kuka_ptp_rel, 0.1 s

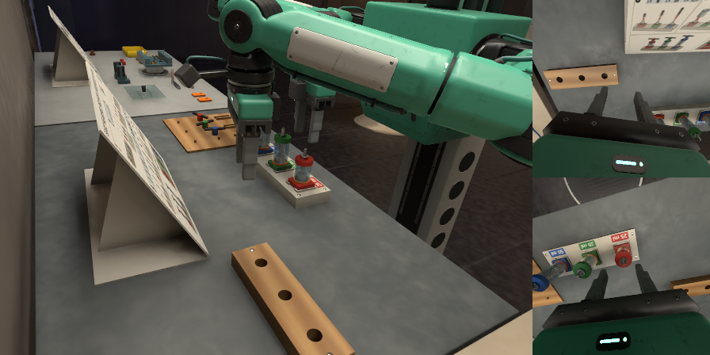R joints 100 15 -92 114 -80 87 101, 427 33 156, 0 0 -100, 6 100 0, 52. L joints 94 35 -83 88 -87 99 -141, 646 179 185, 0 0 -100, -26 -96 0, 49. Torso joints 580. Base. Camera 888 659 453, -45 -76 -48, -88 47 7

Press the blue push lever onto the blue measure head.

R: PTP_REL {A1 0.36, A2 2.77, A3 0.51, A4 1.31, A5 0.60, A6 0.70, A7 -1.58}
R: GRIP(37.9)
